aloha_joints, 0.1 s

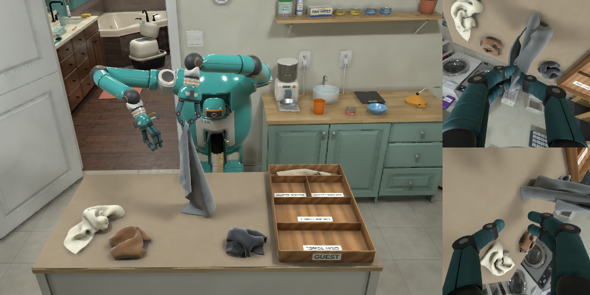R joints 63 100 -51 128 99 -49 3, 426 -257 1033, 41 40 -82, 59 57 57, 36, tips 0 -27 146, 12 26 147, -12 26 146. L joints 126 21 -79 48 -77 84 160, 573 -93 1206, 34 -16 -93, -21 95 -24, 0, tips 0 6 143, 12 -6 145, -12 -7 145. Torso joints 480. Base. Camera 1977 69 1878, -87 -2 -48, 0 100 -3
[2.195, 0.365, -1.374, 0.838, -1.351, 1.472, 2.797, 0.00, 0.000, 0.006, 0.143, 0.012, -0.006, 0.145, -0.012, -0.007, 0.145, 1.105, 1.742, -0.889, 2.237, 1.731, -0.848, 0.055, 0.29, 0.000, -0.027, 0.146, 0.012, 0.026, 0.147, -0.012, 0.026, 0.146, 0.480, 0.000, 0.000, 0.000]

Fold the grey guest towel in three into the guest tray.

[2.195, 0.366, -1.374, 0.839, -1.351, 1.472, 2.797, 0.00, 0.000, -0.012, 0.133, 0.012, 0.008, 0.138, -0.012, 0.007, 0.138, 1.105, 1.742, -0.889, 2.237, 1.731, -0.848, 0.055, 0.29, 0.000, -0.028, 0.146, 0.012, 0.026, 0.147, -0.012, 0.026, 0.146, 0.480, 0.000, 0.000, 0.000]
